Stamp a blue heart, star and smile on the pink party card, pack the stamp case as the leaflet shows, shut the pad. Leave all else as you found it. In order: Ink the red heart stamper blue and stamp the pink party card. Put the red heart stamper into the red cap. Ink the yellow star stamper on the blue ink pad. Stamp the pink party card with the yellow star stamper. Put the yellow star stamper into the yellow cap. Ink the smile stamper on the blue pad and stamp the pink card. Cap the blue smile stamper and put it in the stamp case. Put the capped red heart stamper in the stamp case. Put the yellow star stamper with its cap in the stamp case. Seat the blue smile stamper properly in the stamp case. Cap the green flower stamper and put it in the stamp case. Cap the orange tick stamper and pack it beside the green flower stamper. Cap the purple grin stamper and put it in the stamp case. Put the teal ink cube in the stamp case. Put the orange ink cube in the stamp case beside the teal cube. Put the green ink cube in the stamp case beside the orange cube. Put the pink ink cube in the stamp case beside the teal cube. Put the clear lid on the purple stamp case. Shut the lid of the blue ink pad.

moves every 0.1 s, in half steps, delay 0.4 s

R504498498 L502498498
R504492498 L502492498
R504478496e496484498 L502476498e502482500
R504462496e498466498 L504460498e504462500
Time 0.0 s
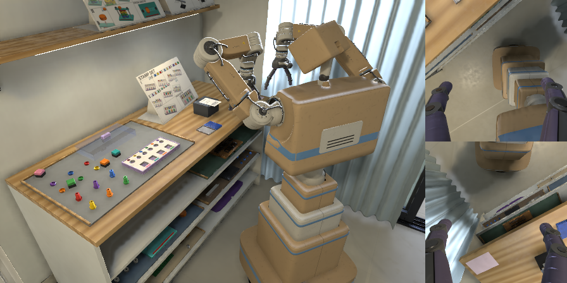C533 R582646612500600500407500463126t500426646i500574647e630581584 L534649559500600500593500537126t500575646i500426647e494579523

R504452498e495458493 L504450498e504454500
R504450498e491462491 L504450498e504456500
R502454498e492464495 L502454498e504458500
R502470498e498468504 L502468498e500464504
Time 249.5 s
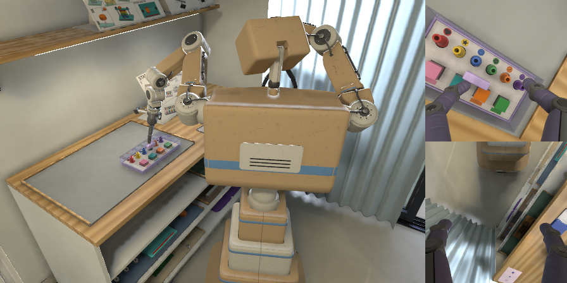C533 R572632564500600500401500513126t500426646i500574647e598568516 L423679548476595520494478597079t500548646i500453647e481579545

L503496512511466491500t500503500i500497500
L503496512511466491500
L505496513511466491500t500503500i500496500
L505498513511466493500
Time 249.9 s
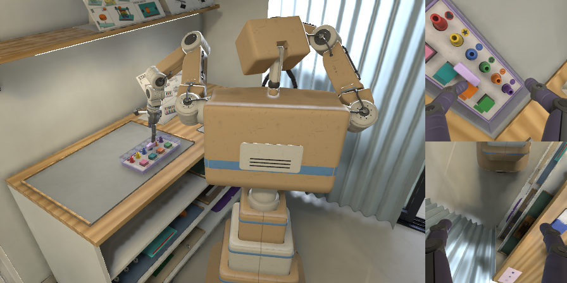C533 R572632564500600500401500513126t500426646i500574647e598568516 L423679551477595521467472590085t500551646i500449647e481578545

L503498512511466493500t500504500i500496500
L503496512511468491500
L503496512511468491500t500504500i500497500
L505496513511466491500
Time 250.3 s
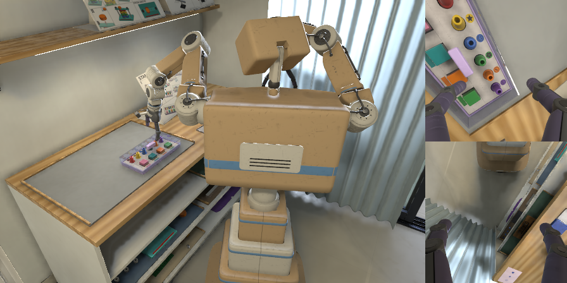C533 R572632564500600500401500513126t500426646i500574647e598568516 L424679555478595523441468574092t500555646i500446647e482578545

L505496513511466491500t500503500i500496500
L505496513511466493500e502498498
L505496513511466493500t500503500i500496500e504500498
L505496511511468491500e504502500
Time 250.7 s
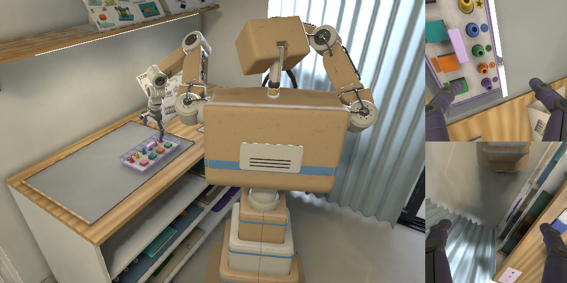C533 R572632564500600500401500513126t500426646i500574647e598568516 L424679559478594525422468553100t500559646i500443647e483579545

L505498511509468491500t500503500i500497500e504502500
L507496513509466491500
L509496513511466491500t500503500i500497500
L507496511511466493500
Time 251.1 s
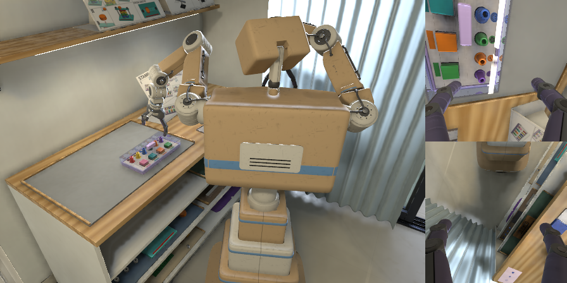C533 R572632564500600500401500513126t500426646i500574647e598568516 L425679561477594526410469532106t500562646i500439647e483578544

L507498509511466493500t500503500i500496500
L509498511511466491500
L509496511511468491500t500503500i500497500
L507496511511468491500
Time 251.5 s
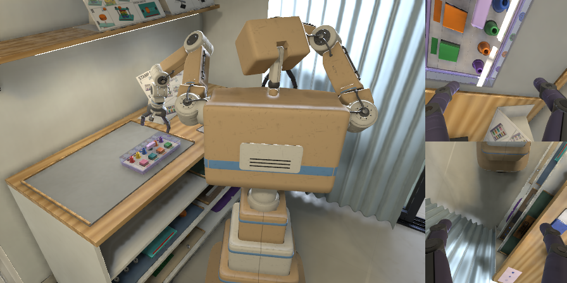C533 R572632564500600500401500513126t500426646i500574647e598568516 L426679565476593527403475502113t500565646i500435647e485578544

L507496511511466491500t500503500i500497500
L505496509511466493500
L505496507511466493500t500503500i500497500
L505496507511466491500
